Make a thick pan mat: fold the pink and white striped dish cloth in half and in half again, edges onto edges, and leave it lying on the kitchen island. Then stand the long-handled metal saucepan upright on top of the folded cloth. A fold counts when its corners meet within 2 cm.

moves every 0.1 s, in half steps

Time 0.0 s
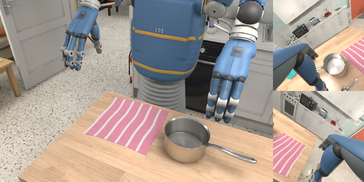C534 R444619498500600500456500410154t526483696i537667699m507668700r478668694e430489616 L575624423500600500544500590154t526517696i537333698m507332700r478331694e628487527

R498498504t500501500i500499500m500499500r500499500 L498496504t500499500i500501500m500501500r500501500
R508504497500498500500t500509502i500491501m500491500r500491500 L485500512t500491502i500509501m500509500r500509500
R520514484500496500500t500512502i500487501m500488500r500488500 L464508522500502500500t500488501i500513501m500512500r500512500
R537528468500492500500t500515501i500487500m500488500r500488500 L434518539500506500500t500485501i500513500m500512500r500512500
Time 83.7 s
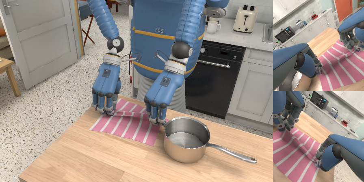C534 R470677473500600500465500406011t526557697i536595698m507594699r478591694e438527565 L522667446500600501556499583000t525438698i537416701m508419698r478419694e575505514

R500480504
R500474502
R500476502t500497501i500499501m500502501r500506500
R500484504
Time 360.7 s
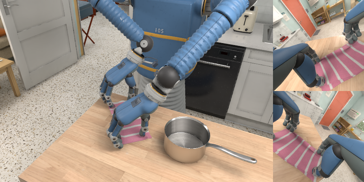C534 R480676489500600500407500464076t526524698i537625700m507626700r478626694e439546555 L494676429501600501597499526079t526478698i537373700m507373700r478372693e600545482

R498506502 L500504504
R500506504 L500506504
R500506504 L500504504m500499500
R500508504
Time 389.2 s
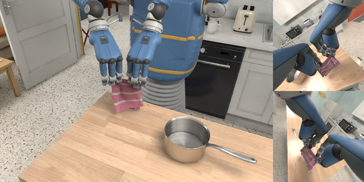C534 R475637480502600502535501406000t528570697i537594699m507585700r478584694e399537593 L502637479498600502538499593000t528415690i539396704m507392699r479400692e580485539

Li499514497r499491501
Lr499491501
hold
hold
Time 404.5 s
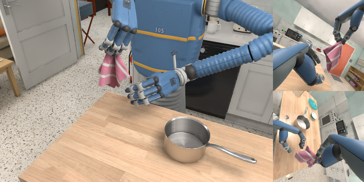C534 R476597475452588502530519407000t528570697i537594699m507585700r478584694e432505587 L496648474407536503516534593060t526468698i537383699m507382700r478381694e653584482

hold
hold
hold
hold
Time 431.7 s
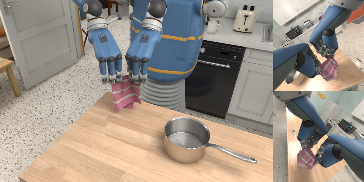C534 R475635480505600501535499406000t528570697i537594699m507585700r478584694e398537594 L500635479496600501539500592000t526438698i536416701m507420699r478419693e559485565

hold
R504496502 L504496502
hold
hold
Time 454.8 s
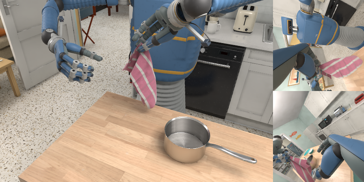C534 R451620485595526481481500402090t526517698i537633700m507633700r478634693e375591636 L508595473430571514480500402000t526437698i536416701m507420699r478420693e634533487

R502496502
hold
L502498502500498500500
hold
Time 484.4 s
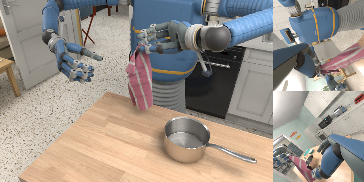C534 R452620484595526481480500402090t526517698i537633700m507633700r478634693e375591636 L509596473408534518480500402000t526437698i536415701m507420699r478420693e652558484

L494486505492500463500
L492484505491500457500
L492484503491500453500
L492484503491500453500
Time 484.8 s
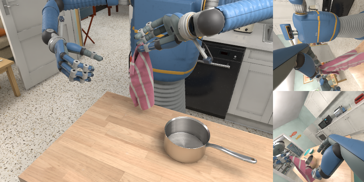C534 R452620484595526481481500402090t526517698i537633700m507633700r478634693e375591636 L508595473415550517480500402000t526437698i536416701m507420699r478420693e644548484

L492486505489498453500
L492486505489498453500
R502496502 L492486505489498453500
L490486505489500453500
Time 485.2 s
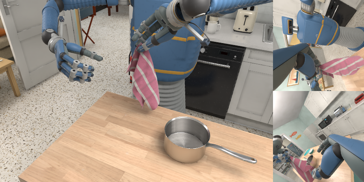C534 R452620484595526481481500402090t526517698i537633700m507633700r478634693e375591636 L508595473434574514480501402000t526437698i536416701m507420699r478420693e632536486

L488488505489500453500
L488490505489500453500
L488490505489500453500
L490492505489500453500
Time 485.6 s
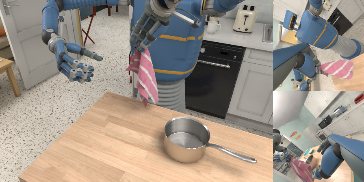C534 R452620484595526481480500402090t526517698i537633700m507633700r478634693e375591635 L507594473452587511480501402000t526437698i536416701m507420699r478420693e616527488

L490492505489500455500
L492494505490498461500
L494494505491498471500
L498496504494500483500
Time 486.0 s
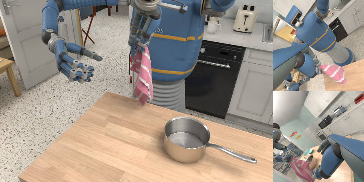C534 R452620484595526481481500402090t526517698i537633700m507633700r478634693e375591635 L506594473474596506480501402000t526437698i536416701m507420699r478420693e600523492

hold
L504498504498500498500
L504498502
hold
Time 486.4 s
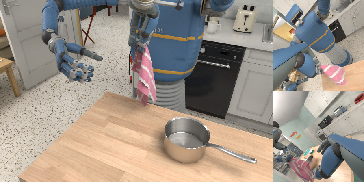C534 R452620484595526481480500402090t526517698i537633700m507633700r478634693e375591635 L506594473479598504481500402000t526437698i536416701m507420699r478420693e598522493

hold
hold
hold
hold
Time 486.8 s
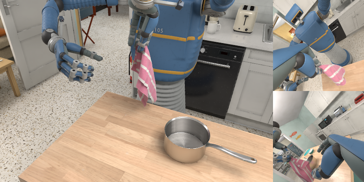C534 R452620484595526481480500402090t526517698i537633700m507633700r478634693e375591636 L506594473479598504481500402000t526437698i536416701m507420699r478420693e598522493

hold
hold
hold
hold
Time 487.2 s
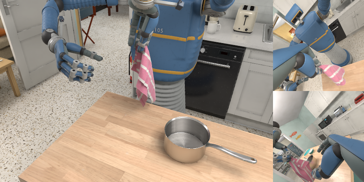C534 R452620484595526481480500402090t526517698i537633700m507633700r478634693e375591636 L506594473479598504481500402000t526437698i536416701m507420699r478420693e598522493

hold
hold
hold
hold
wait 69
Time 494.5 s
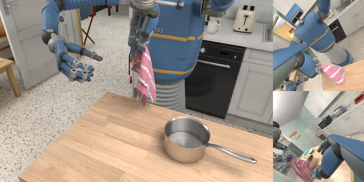C534 R452620484595526481480500402090t526517698i537633700m507633700r478634693e375591636 L506594473479598504481500402000t526437698i536416701m507420699r478420693e598522493

hold
hold
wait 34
R519490506500506502500t500503500i500498500m500497500r500497500
R535482512500510502500t500511500i500489500m500489500r500489500
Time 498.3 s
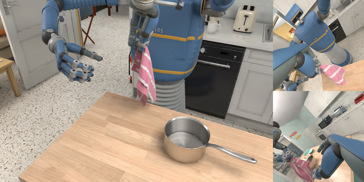C534 R452620484595526481480500402089t526517698i537632700m507632700r478633693e375591636 L506594473479598504481500402000t526437698i536416701m507420699r478420693e598522493

R561472522500518504500t500512500i500488500m500488500r500488500
R575466526503522506500t500511500i500488500m500488500r500488500e495440511
R579468526503522506500t500509500i500487500m500488500r500488500 L504498504500500500500
R575470520501520506500t500509500i500487500m500488500r500488500 L504498502
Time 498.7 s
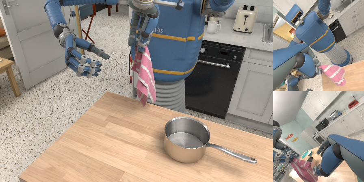C534 R461617487591528470469501405059t526531698i537616700m507616700r478617693e374583639 L506594474479598504481500402000t526437698i536416701m507420699r478420693e598522493

R568476513501518506500t500509500i500487500m500488500r500488500
R573482506501516506500t500510500i500494500m500495500r500495500
R583488501502512504500t500510500i500496500m500495500r500495500
R590498493502508504500t501505499i500494499m500497500
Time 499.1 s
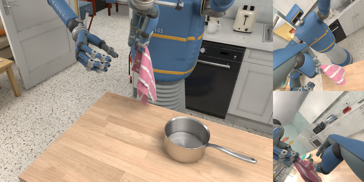C534 R470614488587530461459500409038t526542698i537605700m507606700r478607693e375567635 L506594473479598504481500402000t526437698i536416701m507420699r478420693e597523493

R591506484t500502500i500498500r500498500
R578512480t500505499i500497499m500499499r500499500
R560514480t501513497i500494498m500497499
R537508488t500501500i500502500m500501500
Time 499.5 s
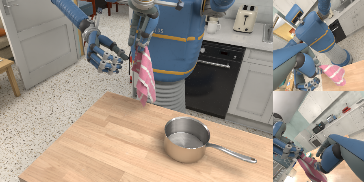C534 R484616485586531459457500410024t527551697i537599699m507602699r478604693e378561623 L506594473479598504481500402000t526437698i536416701m507420699r478420693e597523493

Rm500501501
hold
hold
hold
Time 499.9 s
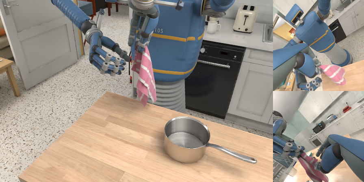C534 R486616484586531459457500410029t526548698i537603700m507603700r478604693e379561621 L506594473479598504481500402000t526437698i536416701m507420699r478420693e597522493

Rt500499500
L504498502
hold
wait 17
R506498499
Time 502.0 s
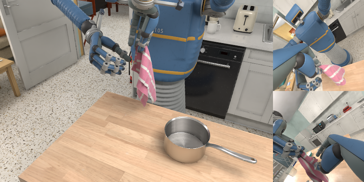C534 R486616484586531460457500410030t526547698i537603700m507603700r478604693e379561621 L506594473479598504481500402000t526437698i536416701m507420699r478420693e598522493

R519502494
R535508486
R556516478
R570520473e522522423
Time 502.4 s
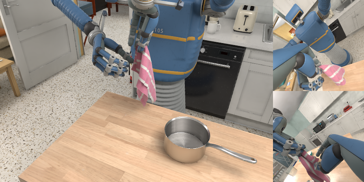C534 R491618482586531460457500409030t526547698i537603700m507603700r478604693e380561616 L506594474480598504481500402000t526437698i536416701m507420699r478420693e598522493

R568520475e524524425
R556516480500500500500e520522440
R535508490498500500500e514514460
hold
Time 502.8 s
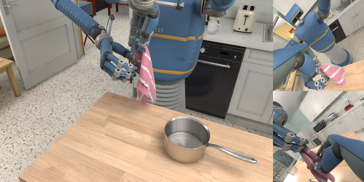C534 R499621479586531460458500409030t526547698i537603700m507603700r478604693e384564606 L506594473479598504481500402000t526437698i536416701m507420699r478420693e598522493

hold
hold
hold
hold
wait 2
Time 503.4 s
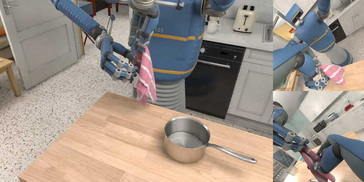C534 R499621479586531460458500409030t526547698i537603700m507603700r478604693e384564606 L506594473479598504481500402000t526437698i536416701m507420699r478420693e598522493

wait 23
Rt500504500i500496500m500494499r500495500
hold
Rt500504500i500495500m500495500r500495500
Rt500504500i500495500m500496500r500495500
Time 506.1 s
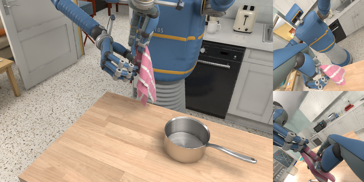C534 R499621479586531460458500409020t527551698i537598700m507597699r478598694e384564606 L506594473479598504481500402000t526437698i536416701m507420699r478420693e598522493

Ri500495500m500496500r500495500
Rt500503500i500495500m500495500r500495500
Rt500504500i500495500m500496500r500495500
Ri500495500m500496500r500495500
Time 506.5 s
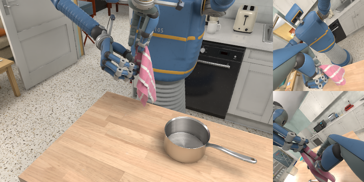C534 R499621479586531460458500409011t527555698i537592700m507592699r478592694e384564606 L506594473479598504481500402000t526437698i536416701m507420699r478420693e598522493

Rt500504500i500495500m500495500r500495500
Rt500504500i500495500r500495500
Rt500504500i500495500m500495500r500496500
Rt499504500i500494500m500495500r500495500
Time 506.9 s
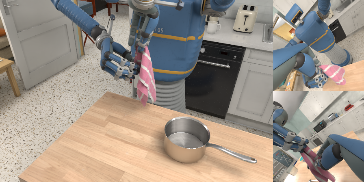C534 R499621479586531460458500409000t527560698i537585700m507585700r478585694e384564606 L506594473479598504481500402000t526437698i536416701m507420699r478420693e598522493

Rt499504500i500494500m500495500r500495500
Rt500505500m500495500
Rt500506500m500497500
Rt501508498i500493498m500499499
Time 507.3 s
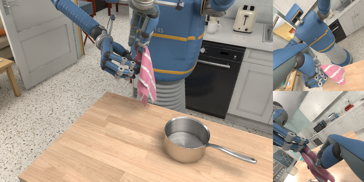C534 R499621479586531460458500409000t526561699i537584701m507581700r478581694e384564606 L506594473479598504481500402000t526437698i536416701m507420699r478420693e598522493

Rt502520493i499486495m500495497
Rt503531488i499480492m501492496
Rt504535486i498478491m501491496
hold
hold
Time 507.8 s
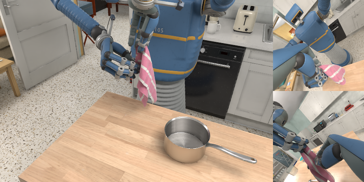C534 R499621479586531460458500409000t526563698i536584701m507579698r478581694e384564606 L506594473479598504481500402000t526437698i536416701m507420699r478420693e598522493

hold
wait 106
R491488507502500504500
R477478514505500510500
R460464522508500515500
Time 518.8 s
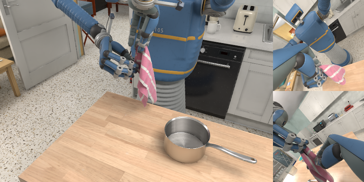C534 R497620479585533460457500410000t526563698i536584701m507579698r478581694e384561607 L506594473479598504481500402000t526437698i536416701m507420699r478420693e598522493

R451452527510500519500
R449442529510500523500e521368548
R450432525513500527500e529360551
R458424522513498529500e545352548
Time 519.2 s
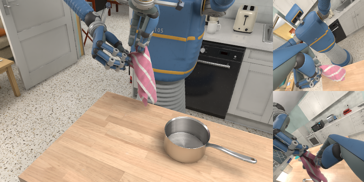C534 R489612484581545462457500410000t526563698i536584701m507579698r478581694e385543615 L506594474479598504481500402000t526437698i536415701m507420699r478420693e598522493

R468420519513498529500e560346540
R477426514511498525500e569354529
R483440512508500521500e568376519
R491460507506500515500e553416507
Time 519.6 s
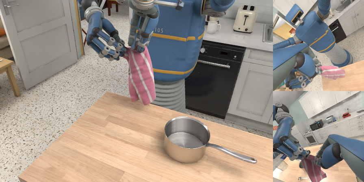C534 R484603486576555465457500409000t526563698i536584701m507579699r478581694e394521622 L506594474479598505481500402000t526437698i536415701m507420699r478420693e597522493

R494478505e532454499
Re515484492
hold
hold
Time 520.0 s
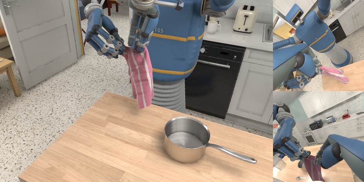C534 R484602486573559466457500410000t526563698i536584701m507579699r478581694e398515623 L506594474479598505481500402000t526437698i536415701m507420699r478420693e597522493

hold
hold
hold
hold
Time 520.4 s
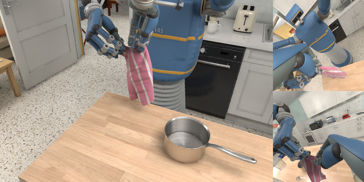C534 R484601486573559466457500410000t526563698i536584701m507579699r478581694e398514623 L506594474479598504481500402000t526437698i536415701m507420699r478420693e597522493

hold
hold
hold
hold
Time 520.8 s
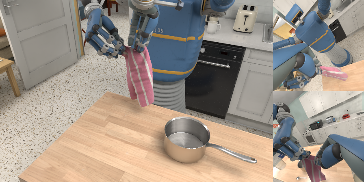C534 R484601486573559466457500410000t526563698i536584701m507579699r478581694e398514623 L506594474479598504481500402000t526437698i536415701m507420699r478420693e597522493

hold
hold
hold
hold
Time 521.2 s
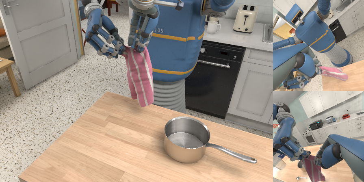C534 R484601486573559466457500410000t526563698i536584701m507579699r478581694e398514623 L506594474479598504481500402000t526437698i536415701m507420699r478420693e597522493

hold
hold
hold
hold
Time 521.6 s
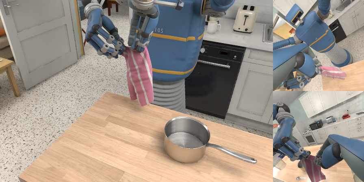C534 R484601486573559466457500410000t526563698i536584701m507579699r478581694e398514623 L506594474479598504481500402000t526437698i536415701m507420699r478420693e597522493

hold
hold
hold
hold
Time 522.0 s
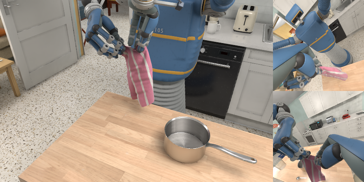C534 R484601486573559466457500410000t526563698i536584701m507579699r478581694e398514623 L506594474479598504481500402000t526437698i536415701m507420699r478420693e597522493

hold
hold
hold
hold
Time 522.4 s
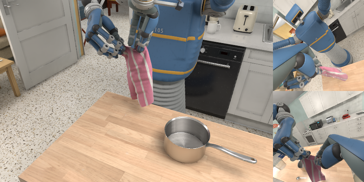C534 R484601486573559466457500410000t526563698i536584701m507579699r478581694e398514623 L506594474479598504481500402000t526437698i536415701m507420699r478420693e597522493

hold
hold
hold
hold
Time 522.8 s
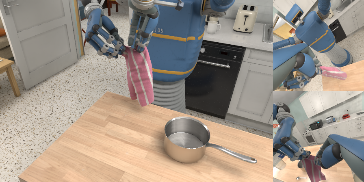C534 R484601486573559466457500410000t526563698i536584701m507579699r478581694e398514623 L506594474479598504481500402000t526437698i536415701m507420699r478420693e597522493

hold
hold
hold
hold
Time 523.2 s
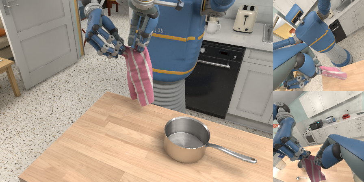C534 R484601486573559466457500410000t526563698i536584701m507579699r478581694e398514623 L506594474479598504481500402000t526437698i536415701m507420699r478420693e597522493

hold
hold
hold
hold
hold
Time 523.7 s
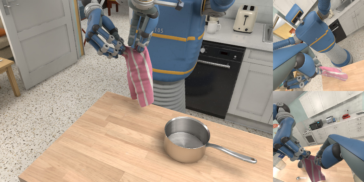C534 R484601486573559466457500410000t526563698i536584701m507579699r478581694e398514623 L506594474479598504481500402000t526437698i536415701m507420699r478420693e597522493

L504498504
hold
hold
L504496502
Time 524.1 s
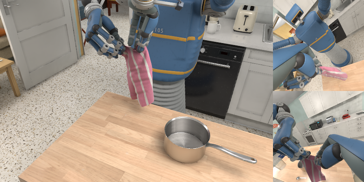C534 R483601486573559466457500410000t526563698i536584701m507579699r478581694e398514623 L506594474479598504481500402000t526437698i536415701m507420699r478420693e597522493

hold
L504496500500500500500t504468487i499522491m501508496r500499500
Lt503481492i500507497m500499498r500493501
Lt501503498i501493499m500486500r500484501
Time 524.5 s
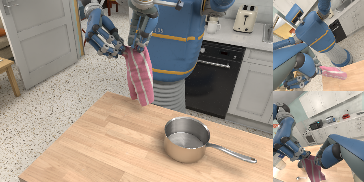C534 R483601486573559466457500410000t526563698i536584701m507579699r478581694e398514623 L506594474479598505481500402000t526436698i536414701m507419699r478417694e597522493

Lt501518500i500484500m500484499r500477501
Lt500522501i500481498m500483500r500484499
Lt500516502i500486499m500486501r500491499
Lt500505500i500495499m500492501
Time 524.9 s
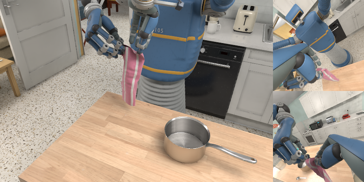C534 R483601486573559465457500410000t526563698i536584701m507579699r478581694e398515624 L506594474479598505481500402032t526455698i537395699m507398699r478396693e597522493

hold
R504494502 L508494499500498500500t500499500
R504490502502500502500 L529476487500486496500
R504484502502500504500 L555456472499472490500
